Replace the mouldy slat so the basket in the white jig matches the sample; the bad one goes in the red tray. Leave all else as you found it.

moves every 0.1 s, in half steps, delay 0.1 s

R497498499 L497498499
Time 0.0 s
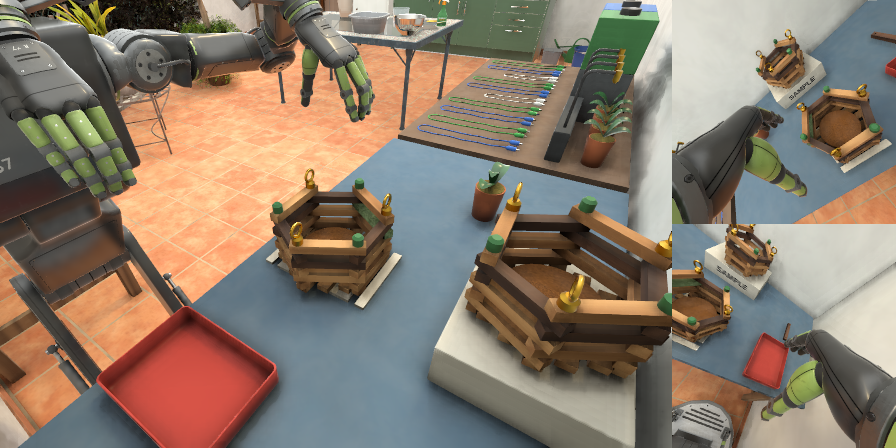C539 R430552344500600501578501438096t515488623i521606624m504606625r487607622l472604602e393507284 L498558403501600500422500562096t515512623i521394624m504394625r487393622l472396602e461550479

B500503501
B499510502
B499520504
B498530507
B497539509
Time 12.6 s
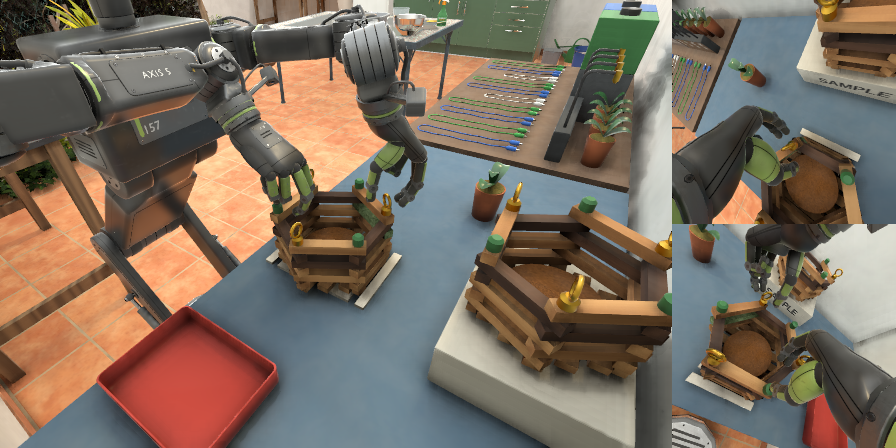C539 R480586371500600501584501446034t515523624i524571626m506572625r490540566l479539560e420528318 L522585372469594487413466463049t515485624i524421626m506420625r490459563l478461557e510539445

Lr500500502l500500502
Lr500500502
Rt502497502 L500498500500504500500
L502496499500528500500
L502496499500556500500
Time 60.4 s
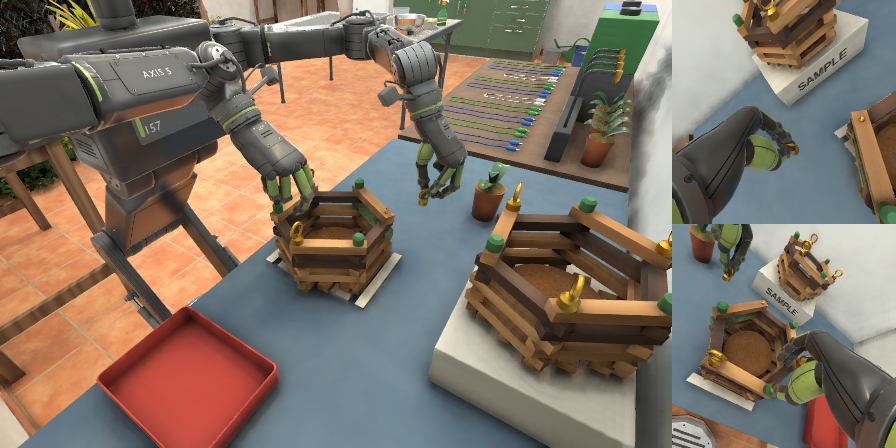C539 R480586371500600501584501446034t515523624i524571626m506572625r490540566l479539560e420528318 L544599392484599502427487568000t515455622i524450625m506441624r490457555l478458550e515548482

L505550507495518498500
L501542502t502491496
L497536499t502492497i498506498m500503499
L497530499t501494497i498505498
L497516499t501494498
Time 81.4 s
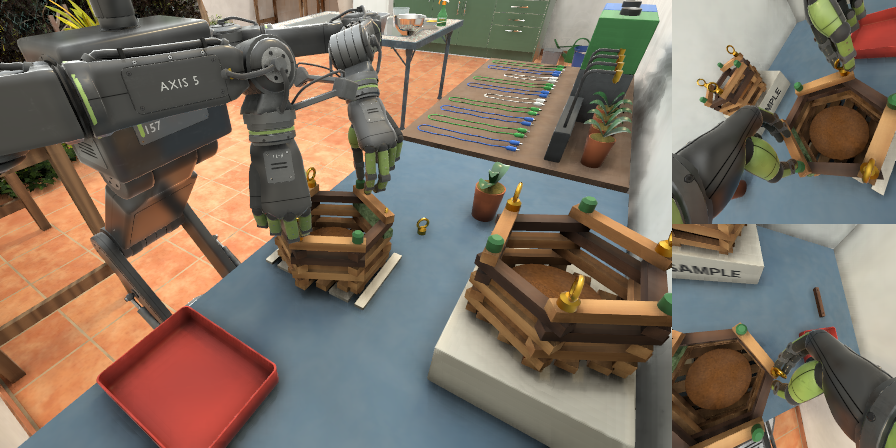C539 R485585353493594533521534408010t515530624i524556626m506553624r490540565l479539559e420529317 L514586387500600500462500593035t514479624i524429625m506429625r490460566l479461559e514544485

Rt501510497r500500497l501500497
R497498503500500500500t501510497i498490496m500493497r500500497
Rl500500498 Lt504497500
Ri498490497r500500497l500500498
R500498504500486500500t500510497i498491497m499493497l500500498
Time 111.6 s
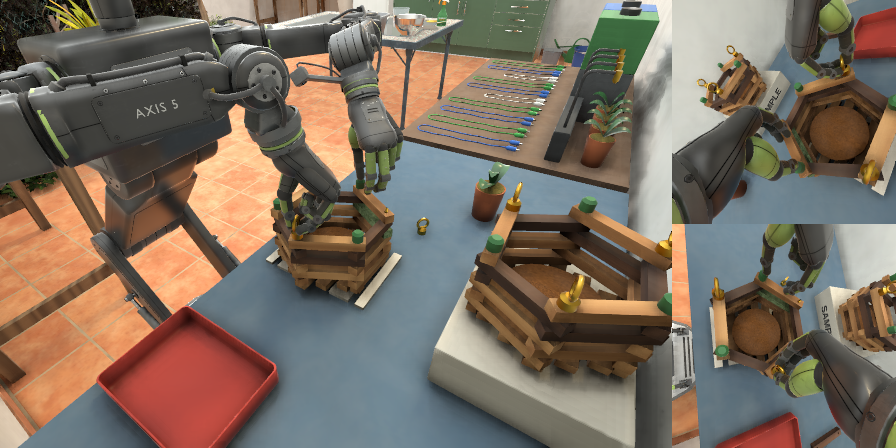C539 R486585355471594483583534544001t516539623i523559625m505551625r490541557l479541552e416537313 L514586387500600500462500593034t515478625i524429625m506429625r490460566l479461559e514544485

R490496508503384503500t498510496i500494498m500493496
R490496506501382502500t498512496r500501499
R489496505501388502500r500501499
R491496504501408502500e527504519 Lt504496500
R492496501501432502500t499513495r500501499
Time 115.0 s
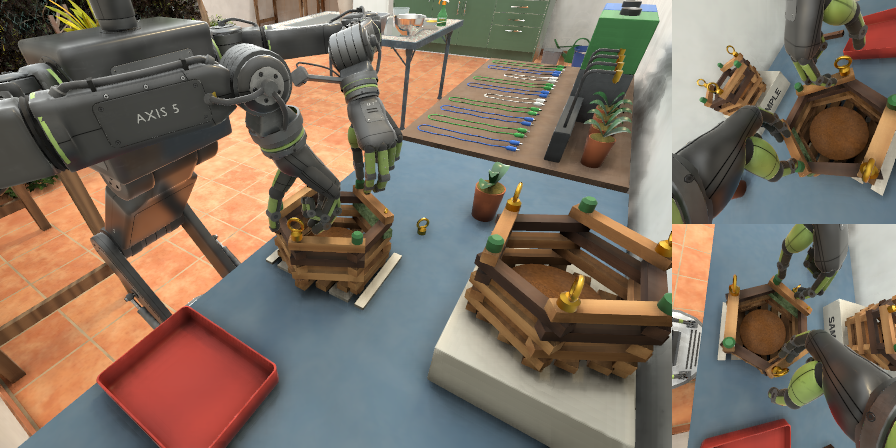C539 R485585354467594493592534520050t515514624i524579625m506579625r490540566l479539560e414534313 L514586387500600500462500593034t514477625i524429625m506429625r490460566l479461559e514544485

R497498493500616500500
R495498493497618499500t500505500i500495500m500495500e510468515
R496498495497618499500t500504500i500495500m500495500e518474518
R494498496499614498500t500504500i500495500m500495500
R494498496500596500500t500504500i500495500m500495500e520486518
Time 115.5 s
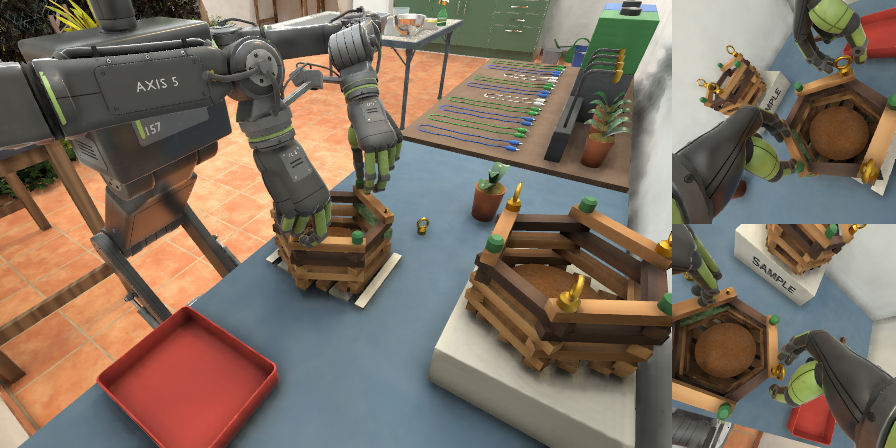C539 R485585354479594526559534427037t515520625i524572626m506572625r490540566l479539560e417527316 L514586387500600500462500593034t515478624i524429625m506429625r490460566l479461559e514544485

R495498498500572500500t500505500i500495500m500495500
R497498499500542500500t500505500i500495500m500495500
Rt500505500i500494500m500495500
Rt500505500i500494500m500495500 Lt502499500
Rt500505500i500494500m500495500
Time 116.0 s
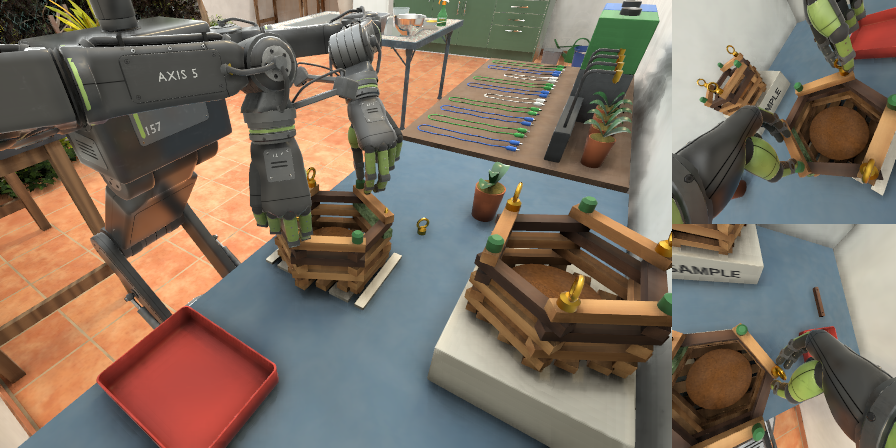C539 R485585354493594533521534408021t515527625i524563626m506564625r490540566l479539560e419525319 L514586387500600500462500593034t514478624i524429625m506429625r490460566l479461559e514544485

Rt500505500i500494500m500495500
Rt500505500i500499500m500495500
Rt500505500m500495500
Rt500505500m500495500
Rt500506500m500494500
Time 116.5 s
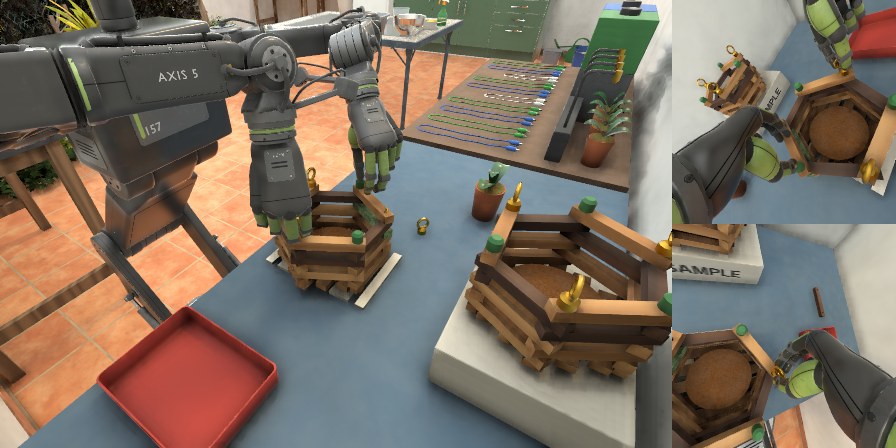C539 R485585353492594533521534408009t516534625i524560626m506557626r490540566l479539560e419525319 L514586387500600500462500593034t515478624i524429625m506429625r490460566l479461559e514544485

Rt499502499i500498499m500496499 Lt502499501
Rt500508497i499495498m500497497r500500499l500500499
Rt501513495i499492498m500496497r500500497l500500497
Rl501500497
R498498501500488500500i499492498r500500497
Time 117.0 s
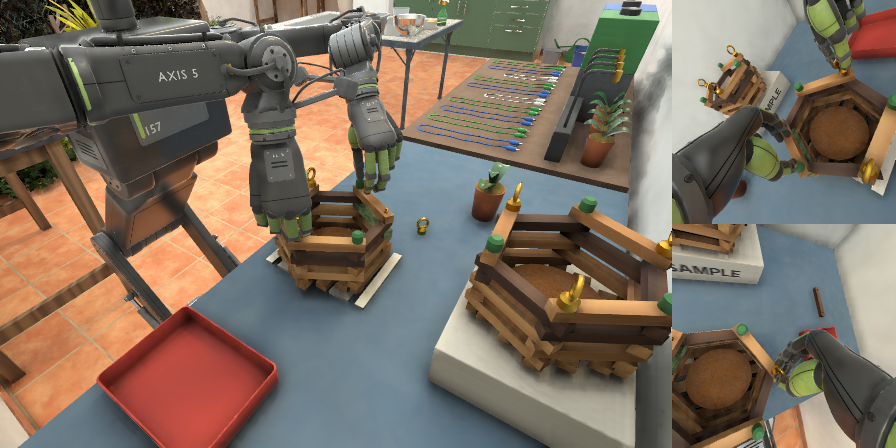C539 R485585354492594533521534408004t516538624i524559626m506553624r490540564l478539558e419525319 L514586387500600500462500593033t515477625i524429625m506429625r490460566l479461559e514544485

R501498502500466500500t500513495i498492497m499494497r500500497l501501498 Lt502500500
R502500504502440499500t501514495i498491497l500500498
R502500504503414501500t500512496i498492497r500500497l500500498e481510484
R502500506503398501500t501514495r500500497l500500498
R500498506503394501500i498491497m500493497l500501498
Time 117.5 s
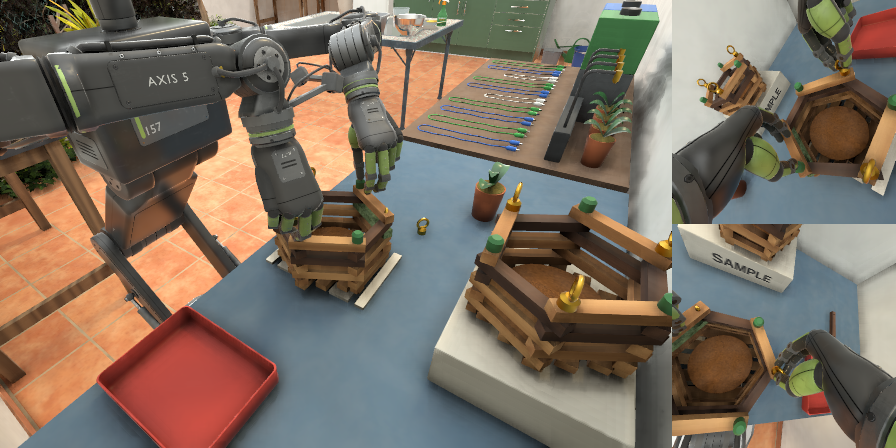C539 R486585354476594524565534432003t516539624i524558625m506553624r491540560l479540554e416528316 L514586387500600500462500593034t515478625i524429625m506429625r490460566l479461559e514544485

R499498507502394499500r500501498l500501498
R497498508502394499500l500501498e491522489 Lt503499500
R497498508503402501500
R496500506503422501500t500512496r499501499l500501499
R493500505501448502500
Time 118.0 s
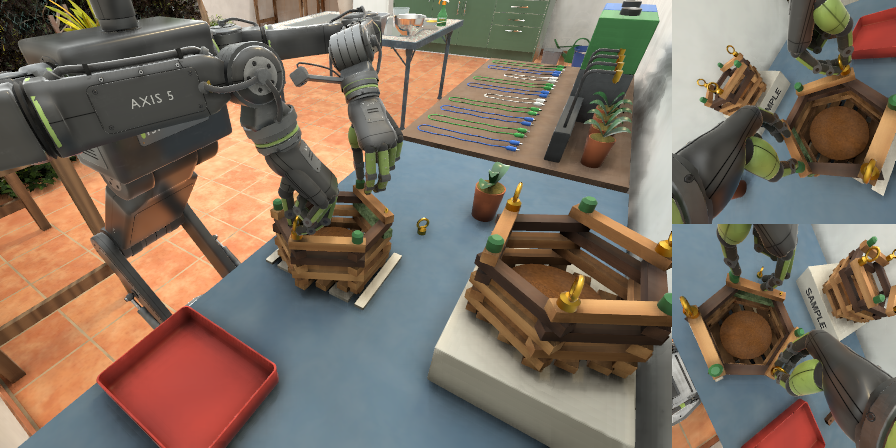C539 R486585354467594495593533514000t516542623i523558625m506553624r491541557l478541551e414534313 L514586387500600500462500593034t515478624i524429625m506429625r490460566l479461559e514544485

R493500503501476502500
Rt499509496r500501499
hold
Lt502498500
R497498499500500500500
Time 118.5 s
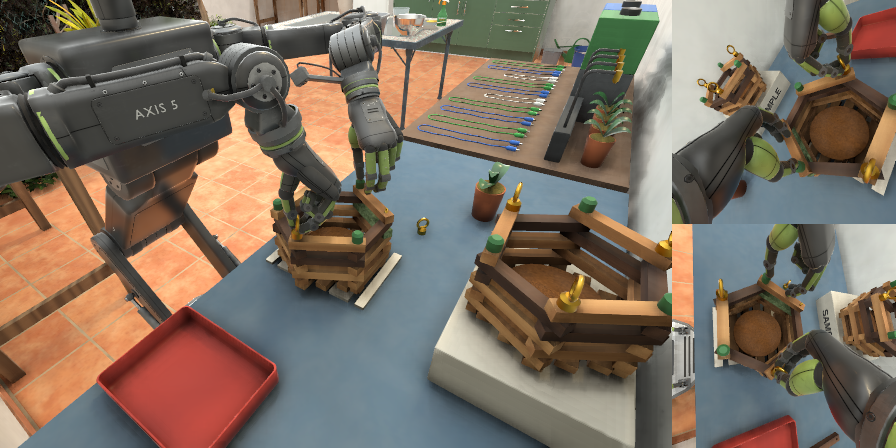C539 R486585354469594489590533529000t516542623i523557625m506553624r490542556l478542551e415535313 L514586387500600500462500593034t515478624i524429625m506429625r490460566l479461559e514544485

hold
hold
Lt502499500
R497498499500500500500
hold
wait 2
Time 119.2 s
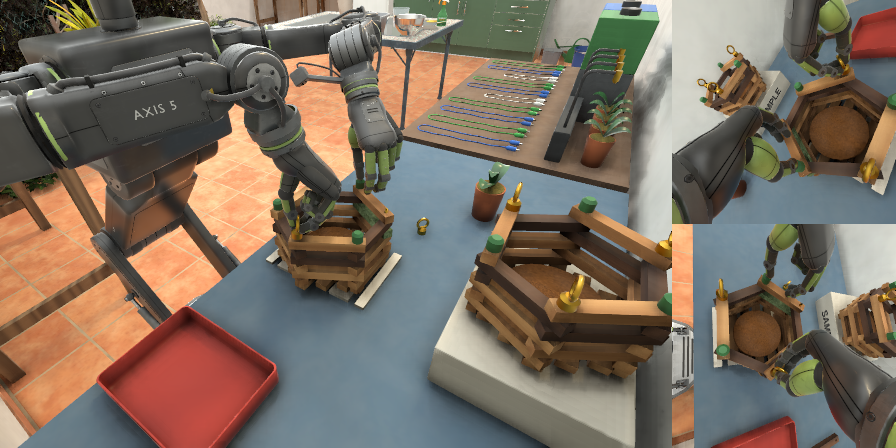C539 R486585354470595489590532530000t515541623i523557625m506553624r490542556l478542551e414535313 L514586387500600500462500593034t515478624i524429625m506429625r490460566l479461559e514544485

Rt500507498i499494498m500495497
R496498500501502502500t500502499i500498499m500498499
R491498499502502504500t500499500i500501500m500501500
Rt500497500i500503500m500503500
Rt500496500i500505500m500505500
Rt500484500i500514499m500518500r500500503l501498502
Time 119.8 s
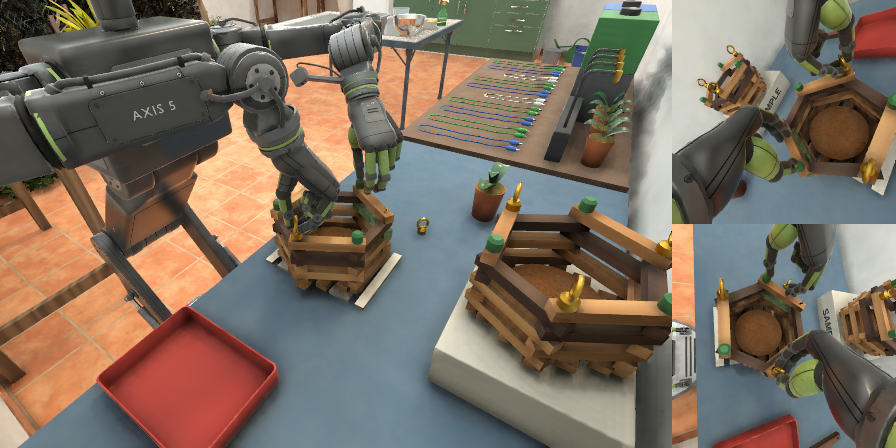C539 R485585354468594490590533529006t515537623i523560625m506556624r490542556l478542551e414535313 L514586387500600500462500593034t515478624i524429625m506429625r490460566l479461559e514544485

Rt500484501i500512500r500499504l500499503
Rt500489501i500507500m500510501r500500505l500498506 Lt501499501
Rr500500504l500499504
Rr500500503l500500502
R498500501501500497500r500500502l500500502
